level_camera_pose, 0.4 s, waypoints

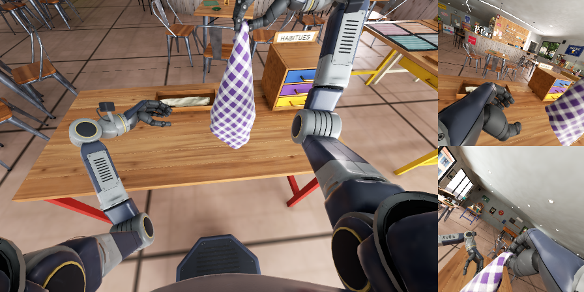R 52 149 441, -69 73 -3, -73 -69 2, 0, tips 16 47 121, 20 56 124, 4 54 124, -13 52 122, -28 54 109. L -182 411 420, 84 53 16, 10 14 -98, 40, tips 15 -19 124, 21 -74 125, 4 -74 125, -13 -74 122, -27 -76 109. Base. Head -6 54. Camera 662, 0 81 58, 100 0 0
R513537360431573497427431502000t500500500i500500500m500500500r500500500l500500500 L454603355584553516510514402040t500500500i500500500m500500500r500500500l500500500 B500500500 E500500

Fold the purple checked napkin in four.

R513537359434574487426433489000t503519490i499486494m501494498r500501500l500501500 L454603355584553516510514402041i500499500
